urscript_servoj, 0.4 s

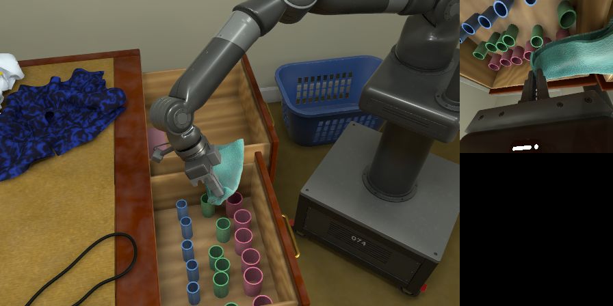R joints -44 79 55 52 -34 80 -138, 289 671 190, -41 -11 -91, 59 -79 -16, 5. Camera -87 1171 977, 39 -57 -73, -83 -56 0
servoj([-0.7710, 1.3843, 0.9576, 0.9042, -0.5977, 1.3983, -2.4005])
rq_move(244)

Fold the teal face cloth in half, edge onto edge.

servoj([-0.7274, 1.2902, 0.9474, 1.0261, -0.6163, 1.3398, -2.3492])
rq_move(255)
